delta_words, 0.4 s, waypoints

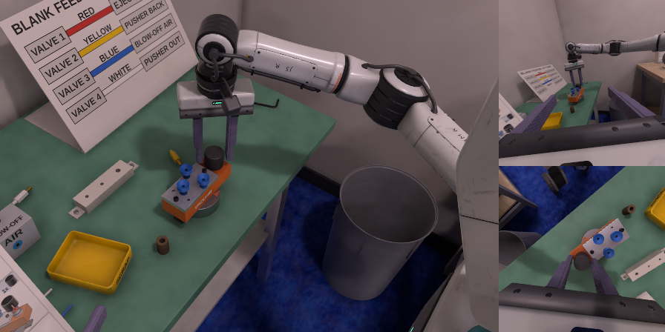R -23 659 620, 0 100 0, -98 0 -18, 47. L -79 558 219, 24 7 97, 97 3 -24, 128. Camera 1602, 5 74 67, 100 -7 0

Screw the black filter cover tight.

R close 10
